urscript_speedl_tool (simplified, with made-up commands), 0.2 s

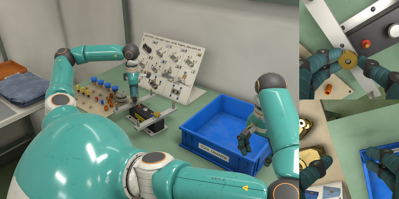R 292 591 626, 0 100 0, -61 0 79, 51, tips 0 -34 145, 12 34 147, -12 34 147. L -101 682 1134, -1 100 2, 8 2 -100, 20, tips 0 19 145, 12 -18 146, -12 -18 146. Camera 774, -2 52 85, 100 4 0

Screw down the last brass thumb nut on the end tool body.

right: speedl(in_tool([0.000, 0.000, 0.000, 0.00, 0.00, 0.00]), a=5)
right: rq_move(153)
right: set_thumb([0.000, 0.000, 0.000])
right: set_index([0.000, 0.000, 0.000])
right: set_middle([0.000, 0.000, 0.000])
left: speedl(in_tool([-0.005, 0.004, 0.002, 0.01, 0.04, 2.00]), a=5)
left: rq_move(244)
left: set_thumb([0.000, 0.000, 0.000])
left: set_index([0.000, 0.000, 0.000])
left: set_middle([0.000, 0.000, 0.000])
